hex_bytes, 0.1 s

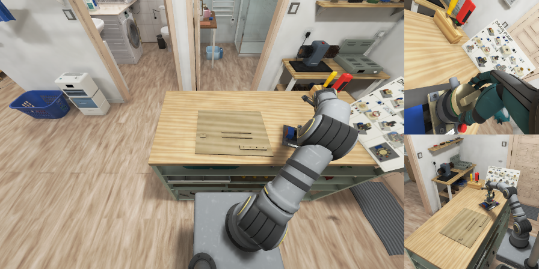R 570 534 472, 0 100 1, 98 0 19, 55, tips 6 7 104, 23 73 105, 6 75 105. Base. Head 0 53. Camera 675, 0 80 60, 100 0 0

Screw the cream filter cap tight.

8008008008008008004E980A7ED800800800800800800800800800800800800
